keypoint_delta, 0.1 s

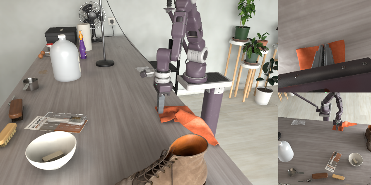R 94 495 825, -1 100 -1, -16 0 99, 3. Camera 510, 0 44 90, 100 0 0

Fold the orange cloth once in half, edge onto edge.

R553503498503500497500500506
